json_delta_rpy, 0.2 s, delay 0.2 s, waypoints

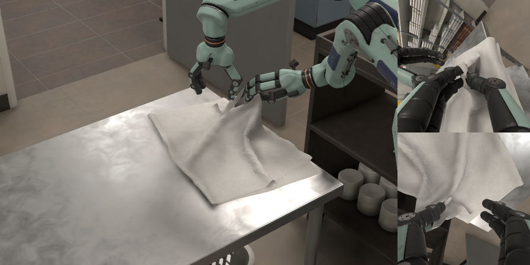R 727 -273 131, 0 -13 -99, 97 -25 3, 80, tips 0 -52 177, 15 50 178, -15 50 178. L 614 -297 111, 89 -11 -44, -44 -44 -78, 0, tips 0 6 177, 15 -6 179, -15 -5 179. Camera 483 1478 1191, 14 -81 -57, -99 -17 0

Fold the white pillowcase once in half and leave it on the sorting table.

{"right": {"position": {"x": -0.7, "y": 21.5, "z": -10.5}, "rotation": {"roll": 2.9, "pitch": -4.3, "yaw": 15.1}, "thumb": {"thumb_x": 0.0, "thumb_y": 1.2, "thumb_z": 0.0}, "index": {"index_x": 0.0, "index_y": 1.0, "index_z": 0.0}, "middle": {"middle_x": 0.0, "middle_y": 0.1, "middle_z": 0.1}}, "left": {"position": {"x": 0.2, "y": 0.7, "z": 0.6}, "rotation": {"roll": -0.2, "pitch": 0.3, "yaw": 0.0}, "thumb": {"thumb_x": 0.0, "thumb_y": -24.4, "thumb_z": -13.9}, "index": {"index_x": 0.0, "index_y": 19.6, "index_z": -10.0}, "middle": {"middle_x": 0.0, "middle_y": 20.4, "middle_z": -10.0}}}
